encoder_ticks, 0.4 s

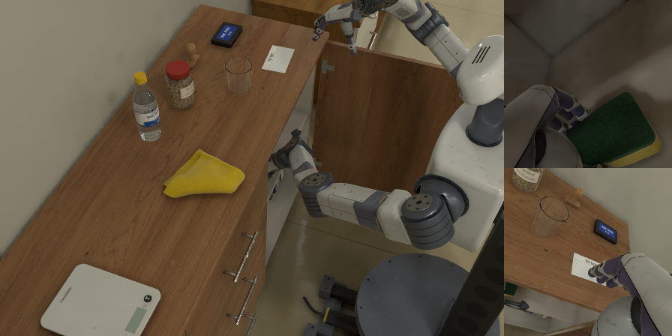R joints 92 37 -48 108 68 -115 56, 519 -167 995, 0 0 -100, 100 0 0, 96, tips 15 -12 123, 21 106 124, 4 106 125, -13 107 122, -28 104 102. L joints 59 -7 -96 39 20 -62 98, 674 -20 464, 14 5 -99, -92 -37 -15, 43, tips 15 -17 124, 21 -75 125, 4 -75 125, -13 -70 121, -28 -71 109. Torso joints 455. Base. Camera -47 1060 1987, 38 -54 -75, -83 -57 0
3100,2464,1500,3280,2821,738,2691,96,15,-12,123,21,106,124,4,106,125,-13,107,122,-28,104,102,2718,1963,950,2491,2275,1341,3169,43,15,-17,124,21,-75,125,4,-75,125,-13,-70,121,-28,-71,109,455,0,0,2048

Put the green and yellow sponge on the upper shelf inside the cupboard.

3099,2464,1500,3280,2821,738,2691,96,15,-12,123,21,106,124,4,106,125,-13,107,122,-28,104,102,2715,1952,952,2460,2272,1361,3164,28,15,-24,124,21,-71,125,4,-73,124,-13,-70,122,-27,-72,109,455,0,0,2048
